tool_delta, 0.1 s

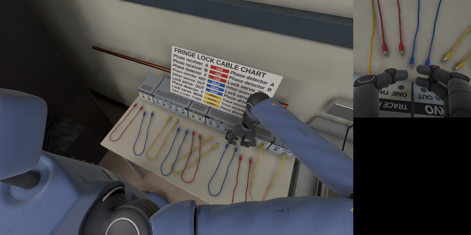R 279 931 422, 0 100 0, -91 0 41, 16, tips 0 -20 158, 15 18 160, -15 19 160. Base. Camera 1001, -6 84 54, 100 7 0

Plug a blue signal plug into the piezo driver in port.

R501499500500500500499t500500500i500500500m500500500 B500500500
